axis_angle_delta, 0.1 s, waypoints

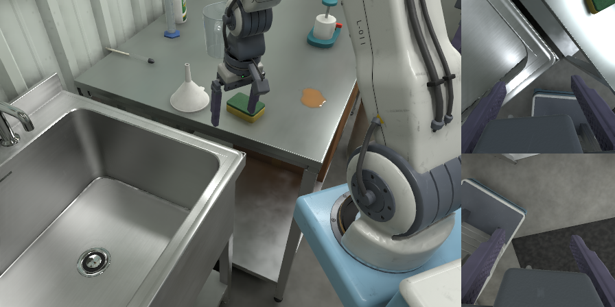R 596 -231 1157, 0 0 -100, 45 -89 0, 80. L 677 248 1055, 15 3 -99, 17 -99 0, 80. Camera 93 471 1571, 65 -24 -72, -33 -94 2

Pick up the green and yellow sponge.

right position: 0.0 0.0 0.0; rotation: -0.75 0.36 -0.56 0.2
left position: 9.6 -7.1 -3.5; rotation: 0.06 -0.30 0.95 13.3
